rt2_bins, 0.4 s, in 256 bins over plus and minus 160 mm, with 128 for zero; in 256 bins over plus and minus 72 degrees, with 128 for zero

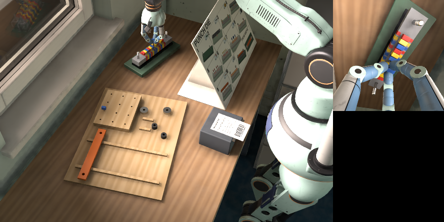R 629 -209 95, -1 0 -100, 95 -32 -1, 5, tips 0 -9 146, 9 5 147, -11 6 147. Base. Camera 85 963 1149, 25 -61 -75, -92 -40 1

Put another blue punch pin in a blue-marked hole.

0 128 128 127 128 128 128 255 128 128 128 128 128 128 128 128 128 128 128 128
